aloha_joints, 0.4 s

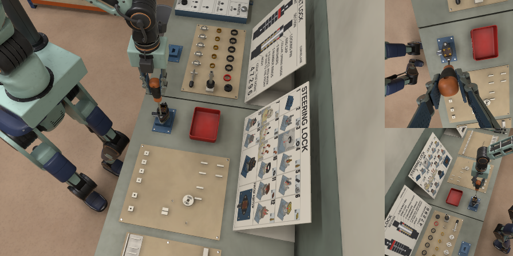R joints 0 13 27 116 -7 52 97, 396 169 1049, 0 0 -100, 91 42 0, 31. Torso joints 398. Base. Camera 762 -244 1768, -24 42 -87, 87 50 0
[-0.002, 0.226, 0.480, 2.032, -0.126, 0.911, 1.688, 0.22, 0.398, 0.000, 0.000, 0.000]

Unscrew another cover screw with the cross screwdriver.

[-0.030, 0.220, 0.449, 2.033, -0.117, 0.911, 1.870, 0.16, 0.398, 0.000, 0.000, 0.000]
